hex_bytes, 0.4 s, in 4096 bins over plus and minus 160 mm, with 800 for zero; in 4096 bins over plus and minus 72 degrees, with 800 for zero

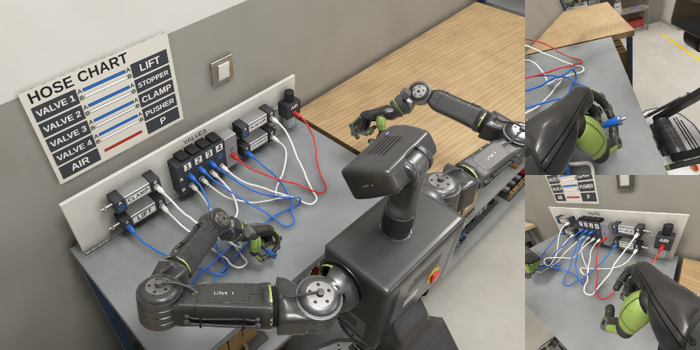R 275 965 1120, -37 74 -56, -84 0 55, 15, tips 17 26 107, 17 68 108, 6 44 74, -10 41 66, -22 39 60. L -15 1096 793, 34 90 -29, -63 -1 -77, 2, tips 18 -34 106, 20 -57 108, 7 -45 63, -10 -43 56, -22 -42 51. Base. Camera 1147, -3 70 72, 100 4 0

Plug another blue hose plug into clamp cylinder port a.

8067FC801800800800D8880080080080080080080080080080080080080080080073F6F871D968802519FFF8117D27EB80D81D7E1800800800800800800800800800800800800
